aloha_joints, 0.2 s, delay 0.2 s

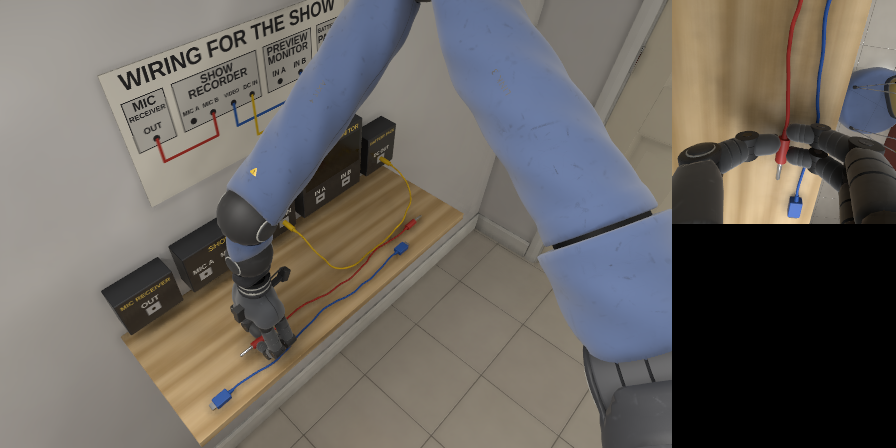R joints -46 137 19 124 -42 7 1, 612 -376 20, 2 3 -100, -89 45 0, 6, tips 0 -16 158, 15 12 160, -15 13 160. Torso joints 709. Base. Camera 351 42 850, 17 -67 -72, -97 -25 0
[-0.797, 2.385, 0.335, 2.171, -0.727, 0.115, 0.022, 0.04, 0.000, -0.016, 0.158, 0.015, 0.012, 0.160, -0.015, 0.013, 0.160, 0.709, 0.000, 0.000, 0.000]

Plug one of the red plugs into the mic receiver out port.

[-0.790, 2.384, 0.334, 2.173, -0.730, 0.121, 0.022, 0.00, 0.000, -0.006, 0.152, 0.015, 0.004, 0.156, -0.015, 0.004, 0.156, 0.709, 0.000, 0.000, 0.000]
